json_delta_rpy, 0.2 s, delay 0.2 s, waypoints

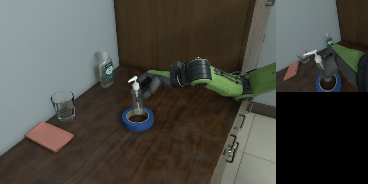R 566 -420 114, 79 4 -62, 9 -99 6, 29, tips 16 25 124, 21 69 125, 4 70 125, -12 65 121. Camera 737 285 596, -20 -81 -55, -96 26 -4

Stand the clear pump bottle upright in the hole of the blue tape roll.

{"arm": {"position": {"x": 1.4, "y": 1.2, "z": -4.8}, "rotation": {"roll": 0.1, "pitch": 0.1, "yaw": 0.0}, "grip": 0.15, "thumb": {"thumb_x": 0.6, "thumb_y": 12.6, "thumb_z": -3.2}, "index": {"index_x": -0.3, "index_y": -8.0, "index_z": -1.8}, "middle": {"middle_x": 0.2, "middle_y": -5.3, "middle_z": -1.6}, "ring": {"ring_x": 0.2, "ring_y": -0.6, "ring_z": 0.4}}}
